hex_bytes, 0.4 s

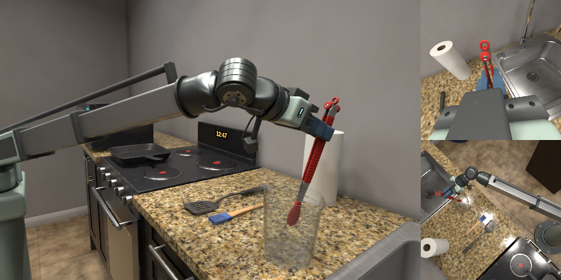R 231 79 520, 85 42 31, 34 0 -94, 13. Camera 350, 0 19 98, 100 -2 0

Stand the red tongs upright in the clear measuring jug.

66C7EF8A3800800800FED
